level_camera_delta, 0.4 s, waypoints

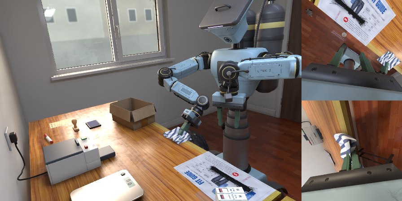R 119 498 974, -66 64 -40, 55 77 33, 4. L 277 348 735, 1 100 0, -83 1 56, 50. Camera 510, -3 30 96, 100 9 0

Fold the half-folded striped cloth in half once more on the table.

R496480499505500493501 L500500500
